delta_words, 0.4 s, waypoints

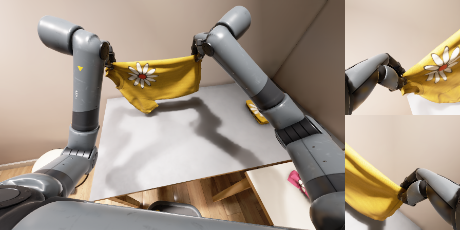R 106 288 555, -8 97 24, -29 -25 92, 0, tips 18 41 122, 24 58 125, 6 56 124, -13 52 121. L -249 285 490, -1 97 25, 6 25 -97, 0, tips 18 -41 122, 24 -57 124, 6 -57 124, -13 -52 121. Base. Camera 1406, 0 78 63, 100 0 0

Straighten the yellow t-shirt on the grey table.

R left 5 up 35 away 36 tipaway 2 ccw 1t501512496i499491497m500496498r500500500 L left 7 up 35 away 35 tipaway 2 cw 1t501490496i499509497m500504498r500500500 B500500500
